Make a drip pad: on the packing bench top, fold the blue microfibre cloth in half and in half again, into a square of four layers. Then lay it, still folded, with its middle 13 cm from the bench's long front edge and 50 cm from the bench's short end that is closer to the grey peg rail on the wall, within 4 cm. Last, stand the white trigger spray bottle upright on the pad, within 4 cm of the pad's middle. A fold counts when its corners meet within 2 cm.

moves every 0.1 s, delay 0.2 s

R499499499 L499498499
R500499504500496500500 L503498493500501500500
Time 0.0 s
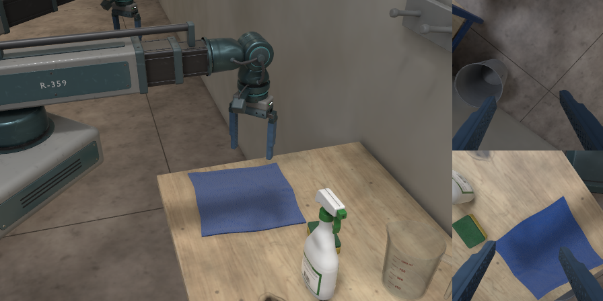C534 R511655478500600500412500548080e487593470 L411655646500600500413500550080e398593625

R502499511500490499495 L508498483500504499495
R504499516500485499500 L512498475500506498500
R505499518500484499493 L513498472501506498500
R505498519501483498500 L514498471501506499500
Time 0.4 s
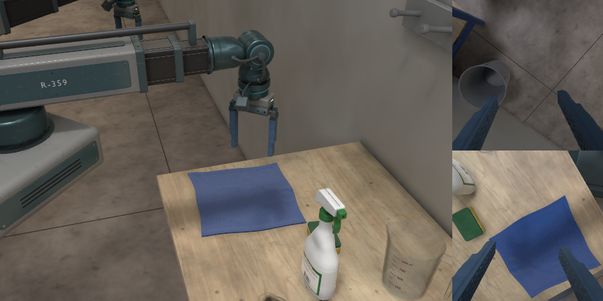C534 R512655483500600500407500535075e488593474 L415655640501600500416501554075e400593619

R505498519501482498497 L514498470500506499495
R505498519500482499500 L515498470500507499500
R505498519500483499500 L515498470500507499500
R505498520500482498500 L515498470500506498500
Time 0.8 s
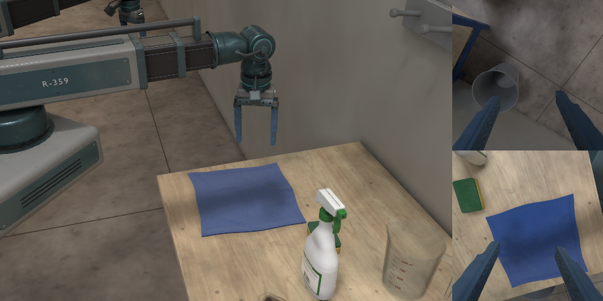C534 R514655491502600501400502509070e490593481 L422655627502600501421501562070e405593607

R505498519500482498495 L514498470501506498495
R504498519499482498500 L514498470501507498500
R505498519499483498500 L515498470500507499500
R505498519500483499500 L515498470500506499500
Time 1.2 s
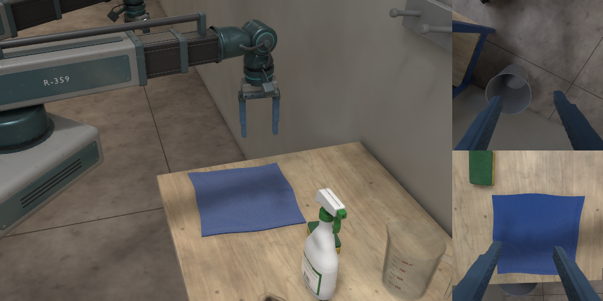C534 R517655500505600501402505482065e491593489 L429655614505600501428502570065e409593595

R505498519500482499495 L515498470500506498495
R505498519499482498500 L515498470501507498500
R504498519499482498500 L514498470501507499500
R504498520499482498500 L515498470500506499500
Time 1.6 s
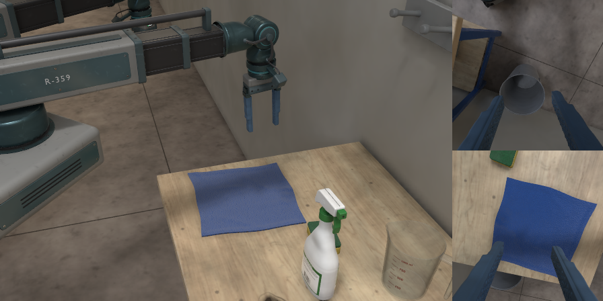C534 R519655509506600501410506456060e493593496 L436655602507600502436503576060e414593583

R505498520499483498495 L515498470500506498495
R505498519499483498500 L515498470501507498500
R505498519499482499500 L514498470501507498500
R505498519499482499500 L514498470501507499500
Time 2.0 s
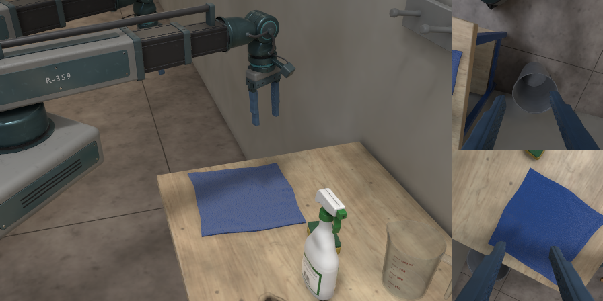C534 R522655518509600502426508433055e495593504 L443655589509600502444503583055e419593572

R505498520499482498495 L514498471501506499495
R504498520499482498500 L515498470501506498500
R504498519499483498500 L515498469500507498500
R505498519498483498500 L514498470500507499500
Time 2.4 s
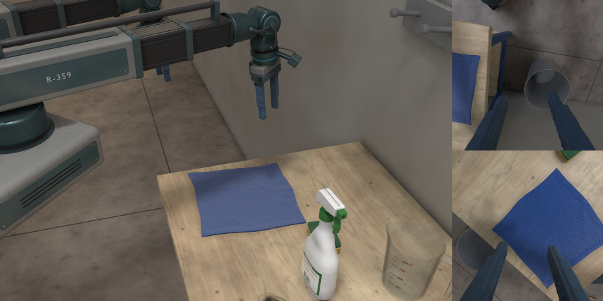C534 R524655527510599502447507415050e497593511 L451655576511599503452503588050e423593560

R505498520498482498495 L514498470501506499495
R505498520498482498500 L515498470501506498500
R504498519498482498500 L515498470501507498500
R504498519498483498500 L514498470501507499500
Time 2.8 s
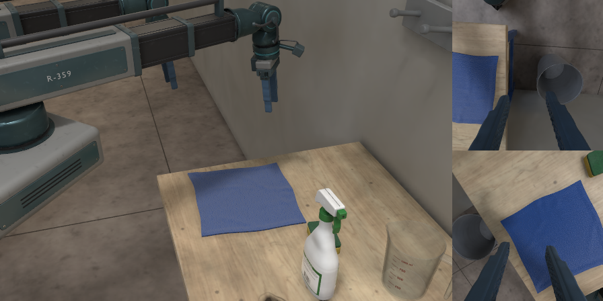C534 R527655536513599502472506404045e499593519 L458655563513599503461502592045e428593549

R505498519498483498495 L514498470501506499495
R505498519498483498500 L514498471501506498500
R504498519498483498500 L514498471501506498500
R504498518498484498500 L513498472501506499500
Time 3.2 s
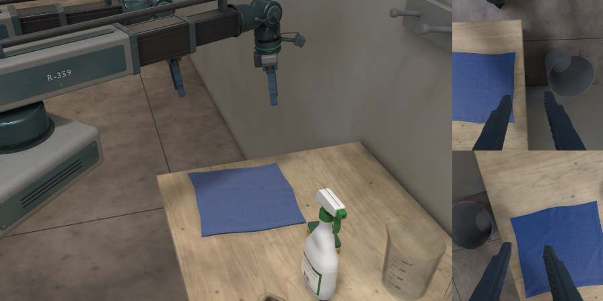C534 R529655545515599503499503400040e501593527 L465655550515599503471501596040e433593538

R504498517498485498500 L512498474501506499500
R502498512499489499500 L508498482500504499500
R500498505500495500497 L503498492500502499497
R499498501500499500497 L499498498500501500497
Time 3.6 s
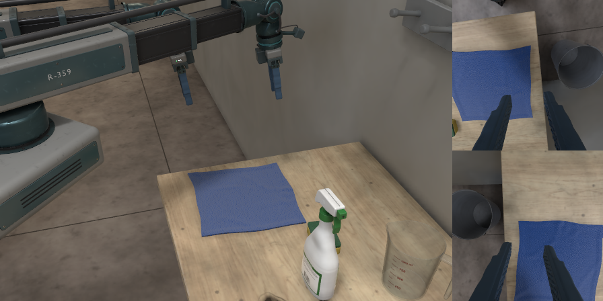C534 R531655552516599503520500402040e502593533 L471655539516599503478500598040e437593529

R498498499500500499497 L498498500500500500497
R498498499500500499497 L498498500500500500497
R498498499500500500497
hold
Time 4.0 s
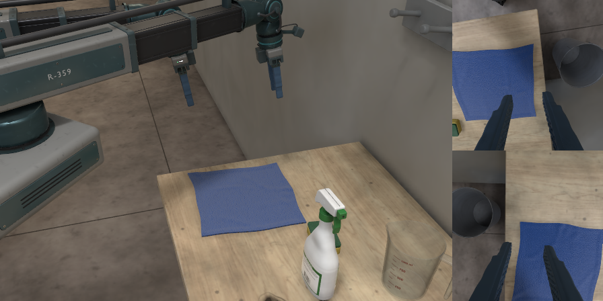C534 R531655552516599503522500402037e502593533 L471655539516599504479500598037e437593529

hold
R499498500
hold
R499499499 L499500500
R498503499e500505500 L499503500e500505501
R498508500e500510500 L499508500e500510500
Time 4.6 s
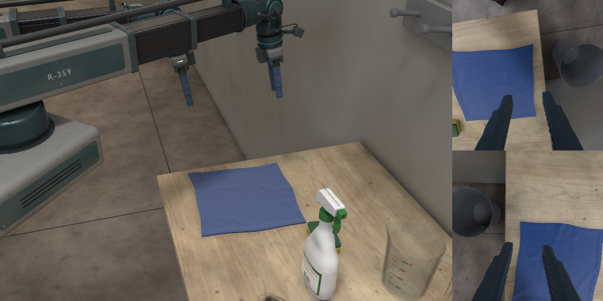C534 R531655552516599503522500402037e503593534 L471655539516599503479500598037e437593529

R498513500e500515500 L498514499e499515500
R499518500e500519500 L498518499e500519500
R499522499e501521500 L498522499e500521500
R499525499e502522500 L499526500e502522501
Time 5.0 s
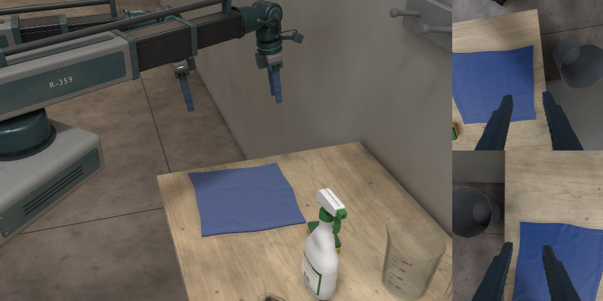C534 R531661553516599503522500402037e503599534 L471661539516599503479500598037e437599529

R498526499e502522500 L499527500e502522501
R498527499e501522500 L499527499e501522500
R498526499e500522500 L498526499e499522500
R498525500e500522500 L498526499e499522500
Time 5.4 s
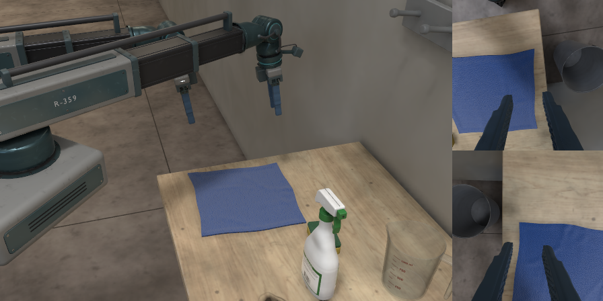C534 R531671552515599503522500402037e503609534 L471671539515599503479500598037e438609529

R499527500e501522501 L498527500e500522501
R499526500e501522500 L499527500e500522501
R499526499e500522500 L499527500e500522501
R498526499e500521500 L499526499e500521500
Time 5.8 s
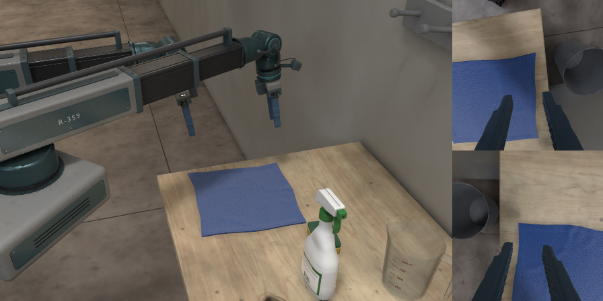C534 R531681552515599503522500402037e503619534 L471681539515599503479500598037e437619529

R498525500e500522500 L498526499e500522500
R499527500e501522501 L498527500e500522500
R499526500e501522500 L499526500e500522501
R499526499e500522500 L499526500e500522501
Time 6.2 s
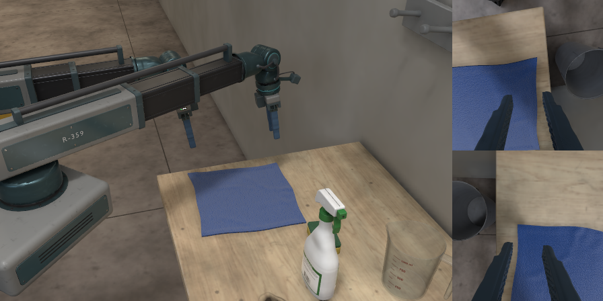C534 R531691552515599503522500402037e503629534 L471691539515599503479500598037e437629529

R498526499e500522500 L499526499e500522500
R498526500e500522500 L499526499e500522500
R499525500e500521501 L499526500e500521500
R499526500e501522500 L498526500e500522501
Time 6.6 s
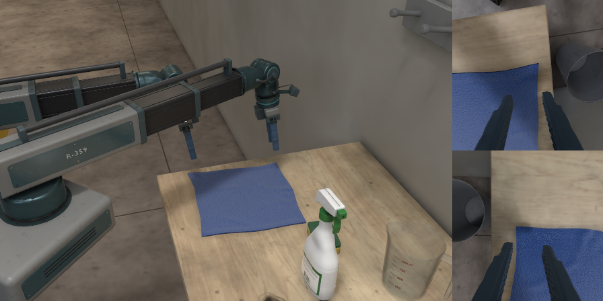C534 R531701552515599503522500402037e503639534 L471701539515599503479500598037e437639529

R499524500e500522500 L498525500e499522500
R499521499e498522500 L499521500e498522500
R499515499e498518499 L499515500e498518500
R498507500e499510500 L499508499e499510500
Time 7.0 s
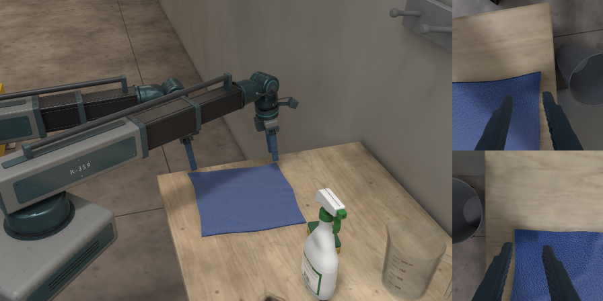C534 R531711552516599503522500402037e503649534 L471711539516599503479500598037e437649529

R498500500
hold
L498498500
hold
hold
